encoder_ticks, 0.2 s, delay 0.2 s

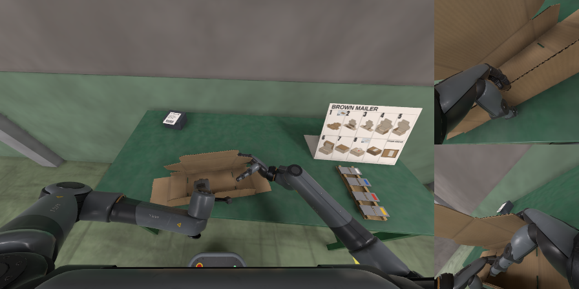R joints -5 42 -19 112 110 -36 10, 467 -80 132, -16 97 -18, 99 15 -5, 96, tips 17 -13 122, 29 106 123, 6 107 125, -18 107 121. L joints 41 44 -95 122 3 -88 114, 389 50 19, -2 -1 -100, -98 -21 2, 58, tips 17 -12 124, 27 -85 124, 6 -87 124, -15 -79 121. Torso joints 766. Base. Head 0 49. Camera 127 0 668, 66 0 -75, 0 -100 0
1996,2530,1828,3322,3302,1642,2166,96,17,-13,122,29,106,123,6,107,125,-18,107,121,2510,2551,971,3439,2077,1051,3346,58,17,-12,124,27,-85,124,6,-87,124,-15,-79,121,766,0,0,2048,2047,2604

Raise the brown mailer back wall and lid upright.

2053,2544,1825,3268,3312,1630,2167,96,17,-13,122,29,107,124,6,106,125,-18,107,121,2508,2549,972,3432,2096,1065,3340,56,17,-9,123,27,-82,125,6,-83,125,-16,-78,121,764,0,0,2048,2045,2605
